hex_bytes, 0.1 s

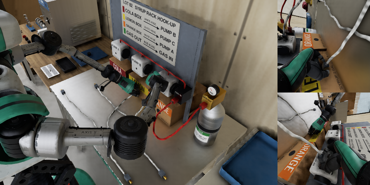R 97 711 822, 50 75 43, -65 0 76, 19, tips 15 23 124, 15 70 125, 6 43 73, -10 40 65, -21 39 58. L -30 887 976, 49 77 41, -64 0 77, 20, tips 15 -22 124, 15 -71 126, 6 -44 73, -10 -40 65, -21 -39 59. Base. Camera 944, -1 67 74, 100 1 0

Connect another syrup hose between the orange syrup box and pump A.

7F37FC77E800800800CEB8008008008008008008008008008008008008008008007E38007B0800800800CE180080080080080080080080080080180280E800800800800800800
